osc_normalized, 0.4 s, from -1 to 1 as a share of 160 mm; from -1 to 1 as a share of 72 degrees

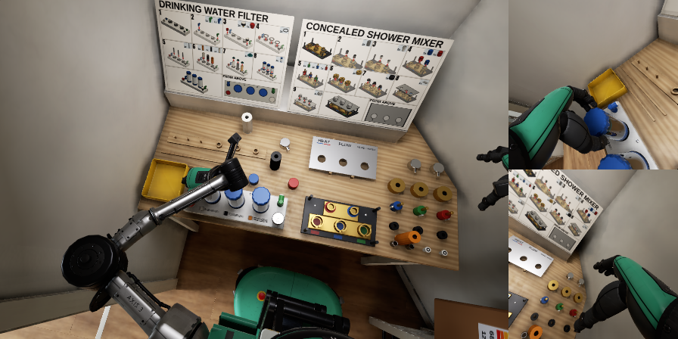R 513 -255 385, 0 0 -100, 100 0 0, 96, tips 15 -12 123, 21 106 124, 4 106 125, -13 107 122, -28 104 102. L 396 402 178, 0 0 -100, 9 -100 0, 56, tips 15 -10 125, 24 -82 125, 5 -81 126, -10 -43 56, -22 -41 51. Base. Camera 204 191 1023, 30 9 -95, 25 -97 -1

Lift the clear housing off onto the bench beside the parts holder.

[0.000, 0.000, 0.000, 0.000, 0.000, 0.000, -1.00, 0.000, 0.000, 0.000, 0.000, 0.000, 0.000, 0.000, 0.000, 0.000, 0.000, 0.000, 0.000, 0.000, 0.000, 0.000, 0.000, 0.000, -0.002, -0.002, 0.002, -0.695, -0.41, 0.000, 0.011, 0.000, 0.000, -0.013, 0.000, 0.004, -0.012, 0.000, 0.001, 0.024, 0.043, 0.004, 0.012, 0.031, 0.000, 0.000, 0.000]
